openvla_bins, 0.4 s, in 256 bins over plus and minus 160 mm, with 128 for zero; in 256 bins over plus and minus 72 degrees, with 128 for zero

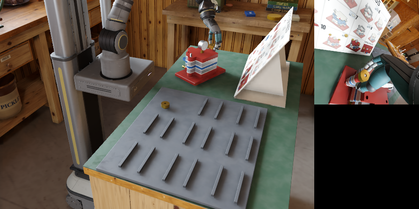R 249 -263 1370, 0 84 55, 33 51 -79, 45, tips 13 10 104, 17 68 105, 3 68 105. Base. Camera 657, -1 -84 -55

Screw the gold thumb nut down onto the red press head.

127 128 129 128 81 98 143 128 128 128 128 128 128 128 128 128 128 128 128
